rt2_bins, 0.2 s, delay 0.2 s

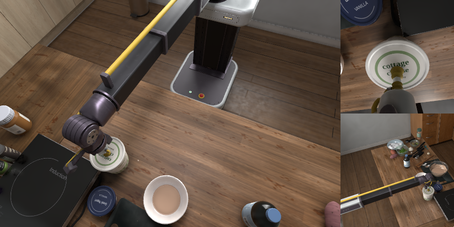R 1014 -34 105, 0 0 -100, 0 -100 0, 0. Camera 1081 269 734, -40 -25 -88, -43 90 -6

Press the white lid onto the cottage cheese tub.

0 128 128 128 128 128 128 0
